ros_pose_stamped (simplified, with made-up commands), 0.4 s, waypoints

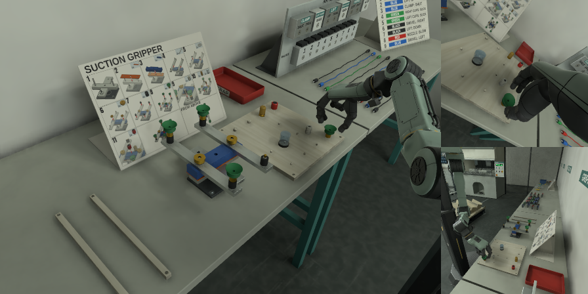R -91 -571 57, 0 -7 -100, 42 -91 6, 49, tips 19 22 149, 31 90 150, 8 90 150, -13 48 80. Base. Camera 611 143 669, -32 -71 -62, -93 36 6
pose: {position: {x: -0.0905, y: -0.5710, z: 0.0572}, orientation: {x: 0.976, y: 0.214, z: -0.009, w: 0.032}}
gripper: {position: 0.0487}
thumb: {thumb_x: 0.0192, thumb_y: 0.0224, thumb_z: 0.1485}
index: {index_x: 0.0307, index_y: 0.0899, index_z: 0.1499}
middle: {middle_x: 0.0083, middle_y: 0.0905, middle_z: 0.1495}
ring: {ring_x: -0.0132, ring_y: 0.0483, ring_z: 0.0796}
base: {forward: 0.0000, left: 0.0000, turn_left: 0.000}

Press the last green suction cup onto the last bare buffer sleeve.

pose: {position: {x: -0.0905, y: -0.5710, z: 0.0372}, orientation: {x: 0.975, y: 0.222, z: -0.008, w: 0.032}}
gripper: {position: 0.0384}
thumb: {thumb_x: 0.0192, thumb_y: 0.0290, thumb_z: 0.1485}
index: {index_x: 0.0307, index_y: 0.0833, index_z: 0.1499}
middle: {middle_x: 0.0083, middle_y: 0.0840, middle_z: 0.1496}
ring: {ring_x: -0.0133, ring_y: 0.0483, ring_z: 0.0789}
base: {forward: 0.0002, left: 0.0000, turn_left: 0.001}
